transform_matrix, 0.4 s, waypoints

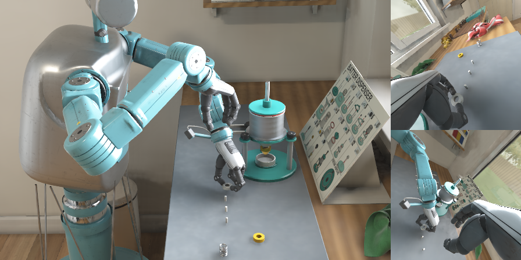R 449 -293 272, 0 0 -100, 77 64 0, 37, tips 15 21 124, 23 73 126, 7 73 125. L 473 -212 24, -12 -12 -99, -71 71 0, 13, tips 18 -26 106, 18 -64 108, 6 -45 63. Base. Camera 449 -1522 865, -4 89 -45, 100 3 -3
right matrix: -0.641 0.767 0.003 0.449 0.767 0.641 0.002 -0.293 0.000 0.004 -1.000 0.272; gripper: 0.037; thumb: 0.015 0.021 0.124; index: 0.023 0.073 0.126; middle: 0.007 0.073 0.125
left matrix: -0.695 -0.708 -0.120 0.473 -0.698 0.706 -0.121 -0.212 0.170 0.000 -0.985 0.024; gripper: 0.013; thumb: 0.018 -0.026 0.106; index: 0.018 -0.064 0.108; middle: 0.006 -0.045 0.063
base: 0.000 0.000 0.000

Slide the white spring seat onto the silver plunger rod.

right matrix: -0.641 0.767 0.003 0.449 0.767 0.641 0.002 -0.293 0.000 0.003 -1.000 0.272
left matrix: -0.695 -0.709 -0.121 0.474 -0.698 0.706 -0.120 -0.212 0.170 0.001 -0.985 0.043; gripper: 0.012; thumb: 0.016 -0.026 0.105; index: 0.018 -0.062 0.107; middle: 0.006 -0.044 0.067
